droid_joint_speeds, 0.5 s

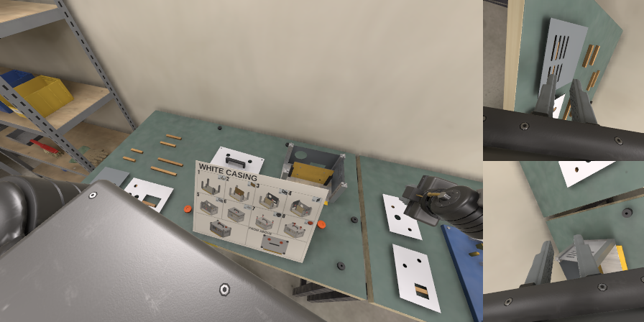R joints 103 39 -121 121 -55 -43 75, 582 -260 255, 67 0 -74, -74 0 -67, 29. L joints 117 138 -138 72 -18 28 -40, 126 781 74, 79 20 -59, 57 14 81, 20. Torso joints 893. Base. Camera 116 37 733, 54 31 -78, 49 -87 0

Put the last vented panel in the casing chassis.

[0.00, 0.01, 0.00, 0.01, 0.00, 0.00, 0.00, 0.73, 0.33, -0.03, -0.18, -0.34, -0.08, 0.08, -0.20, 0.82, -0.001, 0.000, 0.000, 0.000]
